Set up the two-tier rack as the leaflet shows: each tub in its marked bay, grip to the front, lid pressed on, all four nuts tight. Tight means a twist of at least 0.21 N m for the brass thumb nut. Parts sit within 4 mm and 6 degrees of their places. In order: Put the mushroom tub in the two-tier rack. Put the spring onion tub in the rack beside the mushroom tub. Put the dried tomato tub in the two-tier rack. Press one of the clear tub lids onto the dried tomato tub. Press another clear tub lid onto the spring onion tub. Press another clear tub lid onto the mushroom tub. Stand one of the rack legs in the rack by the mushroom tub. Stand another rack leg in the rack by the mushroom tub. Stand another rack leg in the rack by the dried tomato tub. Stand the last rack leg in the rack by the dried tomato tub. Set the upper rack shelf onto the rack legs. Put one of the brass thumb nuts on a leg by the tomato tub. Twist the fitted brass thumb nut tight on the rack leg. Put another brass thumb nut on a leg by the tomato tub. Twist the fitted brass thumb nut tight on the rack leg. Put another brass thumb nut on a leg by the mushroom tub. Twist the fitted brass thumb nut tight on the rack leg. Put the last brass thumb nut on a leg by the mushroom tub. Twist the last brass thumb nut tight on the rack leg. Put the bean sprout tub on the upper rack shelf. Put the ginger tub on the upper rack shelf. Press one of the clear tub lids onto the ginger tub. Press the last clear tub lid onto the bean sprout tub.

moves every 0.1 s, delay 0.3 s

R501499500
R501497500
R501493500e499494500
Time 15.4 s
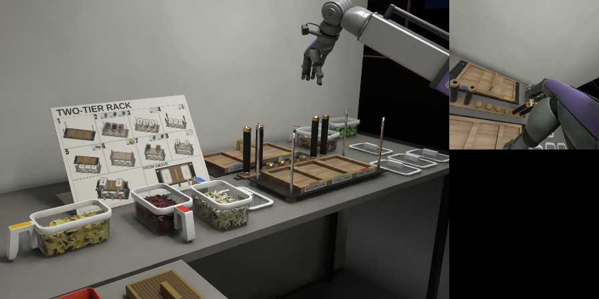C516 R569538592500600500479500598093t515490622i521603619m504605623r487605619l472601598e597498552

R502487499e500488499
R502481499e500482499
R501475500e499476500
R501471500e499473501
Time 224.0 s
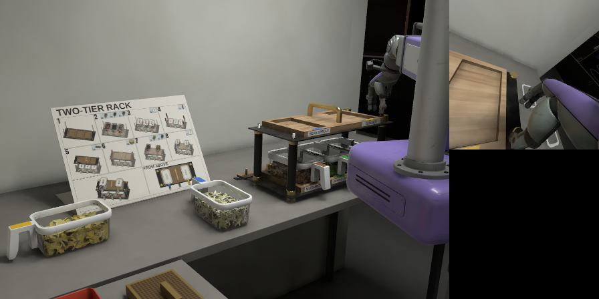C516 R625563606500600500495500600051t515509623i524575623m506575623r491531578l482532570e627514553

R513509502t498506500
R517509504t495506501
R519508505
R519503498t490501501
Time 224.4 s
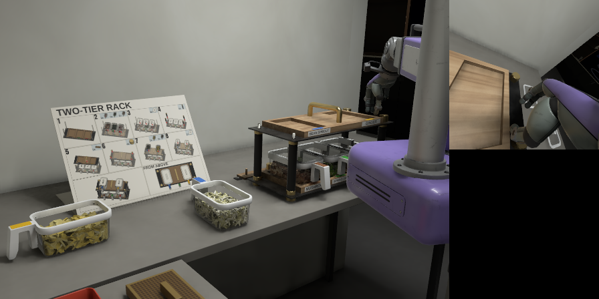C516 R625565606500600499495501600043t520517621i524575623m506575623r491531578l482532570e628516554

R517502490t488495501
R510502484t487489502
R500502482t490483503
R490501486t495479503
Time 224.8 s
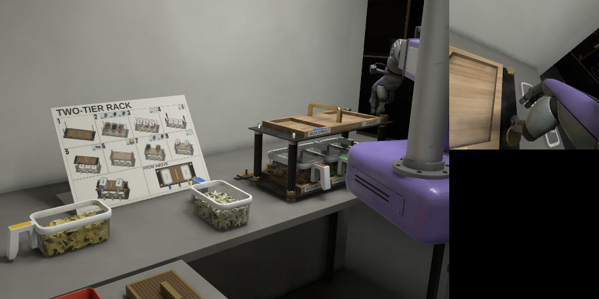C516 R631566607500600500496500600026t520534620i524575623m506575623r491531578l482532570e633517554

R484500493t502481502
R484500503t507487501
R488498510t511495501
R492491511t511501501
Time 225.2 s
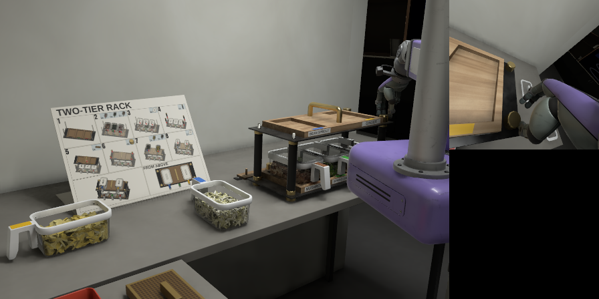C516 R631567601500600500495500600040t503520621i524575623m506575623r491531578l482532570e631517549

R496485506t509502500m500498500
R507489490502500500500t503508499i500501501m500499500
R515498475502500501500t501510498i500498500m500496499r500500498l501500500
R512506478t500514498i500496500m500495499r501499496l501499497
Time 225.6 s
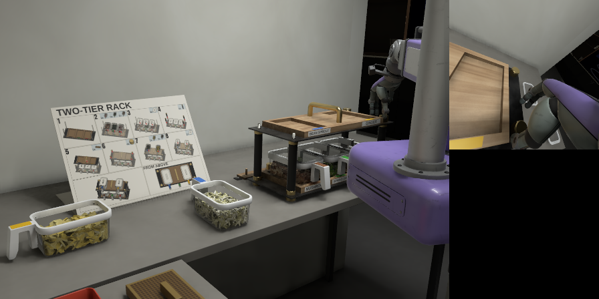C516 R627565604500600500495500600053t514506623i524575623m506575623r491531578l482532570e628515552

R505510491t500502500m500498500r500500499l500500501
R501508499t500501500
Rt500502501
Rr500500501
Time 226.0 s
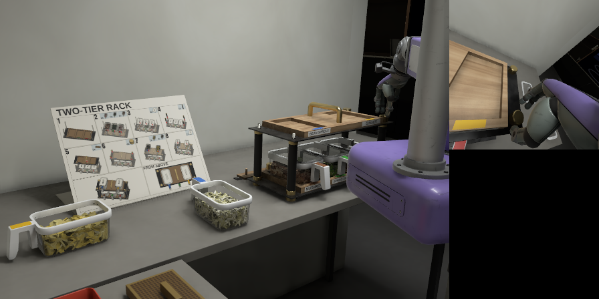C516 R630565597499600502495498600037t515519621i524572623m506570622r491531577l482532568e632517544

Rt500505500
Ri500499500m500499500
Rt500507498i500496499m500496499r500499497l501500498
Rt500501500i500501500m500499500r500500499l501501500
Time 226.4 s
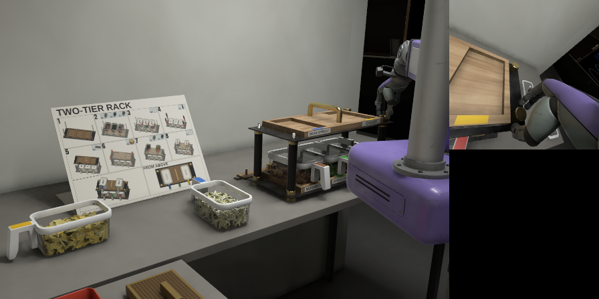C516 R631567598499600502495498600035t515521622i524571623m506571623r491531578l482532570e632518544

R500500500t500501500i500501500m500501500
hold
Rl500500501
hold
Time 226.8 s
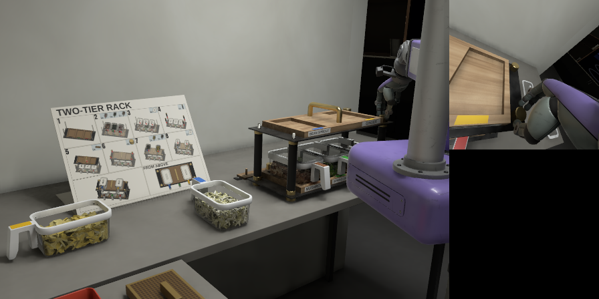C516 R631567598499600502495498600030t515524622i524570623m506569623r491531578l482532570e632518544

hold
R500494499t500496500i500504500m500504500
R498490502
R487491516
R478496528499500499500
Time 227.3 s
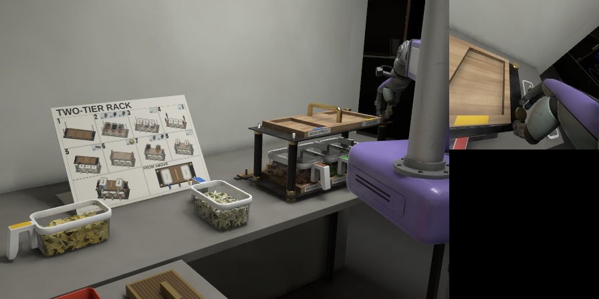C516 R630566598499600502495498600033t515524622i524571623m506571623r491531578l482532570e632517544

R482504523
R494511509499500500500
R506509501
R514504500
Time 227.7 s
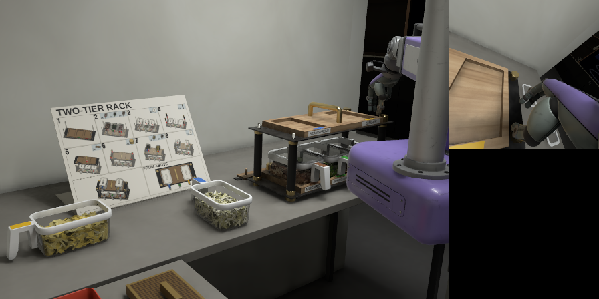C516 R624565606500600500495500600040t515520622i524575623m506575623r491531578l482532570e626516553

R517501502
R518500503t495500500
R519501498
R518500492t488500501
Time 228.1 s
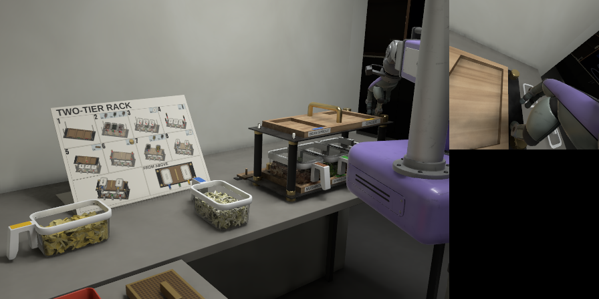C516 R627567607500600500495500600040t523520622i524575623m506575623r491531578l482532570e629517554

R516493488t483498501
R512486487t478496502m500498500
R503489481502498499500t480494502m500499500
R493499476502498500500t490499501i500497500m500496499r500499498l501500499
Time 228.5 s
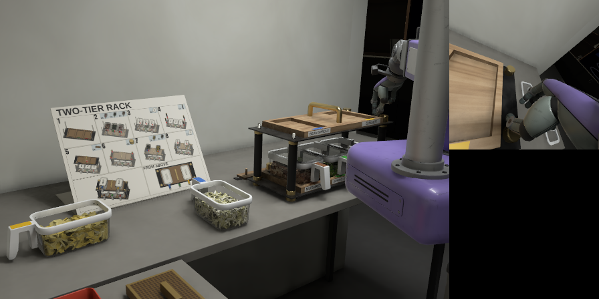C516 R631566605499600500496500600029t534530619i524575623m506575623r491531578l482532570e633516553

R491509483500496500500t501516496i499492500m500492498r500499496l501499497
R496514493499491500500t500499500i500500501m500499500r500499500l500500501
R500511499498474500500i500499500m500500501r500500501
R500507501499456500500t500502500i500498499m500500501r500500501l500501502
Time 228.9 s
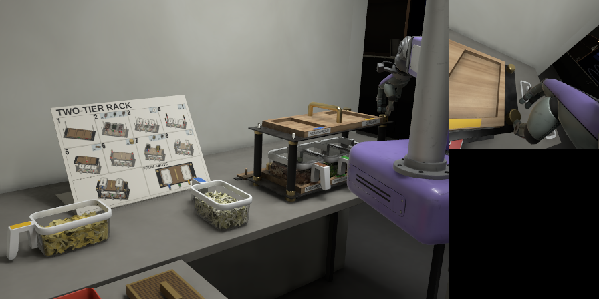C516 R631565598500600502494498600027t515530621i523572623m506571622r491531577l482532569e632516545

R501502502500447500500t501507499m500497499r500500497l501500499
R501499500500449501500t501510498i500496499r500499496l501500497
R502498500500468501500t500509498m500497499r500499496l501499497
R502499500500489501500t499510497i500498500r500499496l501500497
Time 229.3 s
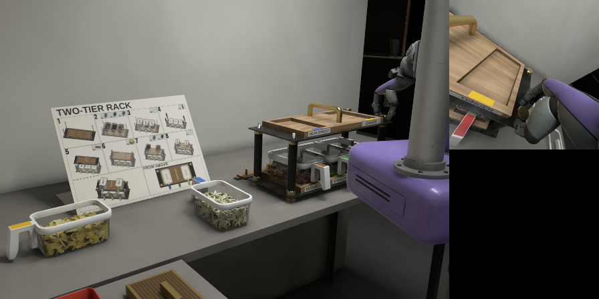C516 R630568597501600500444500583025t516528621i523569622m506569623r491531577l482532570e642518552

R502499499t499510497i500498500m500497499
R503499499500502500500t499511497i500496500m500495499r500500497l501500498
R503499498500503500500t499512496i499495499m500494498r500500497l501500498
R503499498500505500500t499512496i499493499m500492498r500500497
